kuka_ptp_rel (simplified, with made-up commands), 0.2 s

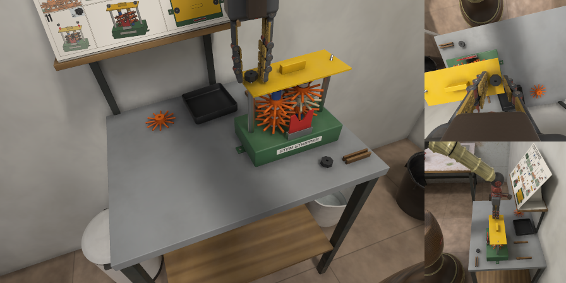R joints -9 16 25 90 0 49 -166, 610 90 242, 0 0 -100, 9 100 0, 39. Torso joints 255. Base. Camera 125 263 545, 70 -9 -71, -24 -97 -11

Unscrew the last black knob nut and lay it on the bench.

PTP_REL {A1 0.00, A2 0.04, A3 0.02, A4 -0.13, A5 0.03, A6 0.01, A7 16.75}
